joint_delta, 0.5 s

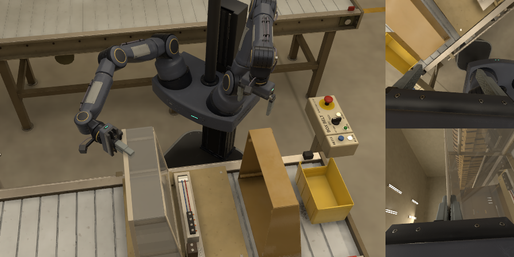R joints -7 68 21 38 56 64 -9, 671 139 427, 6 100 2, 0 2 -100, 4. L joints 48 -22 22 97 -10 94 -29, 249 370 458, 0 0 -100, 0 -100 0, 110. Torso joints 530. Camera 1305 833 1628, -54 -37 -76, -59 81 2

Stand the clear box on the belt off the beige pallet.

R513499514515518486477496 L500499500501500499500500
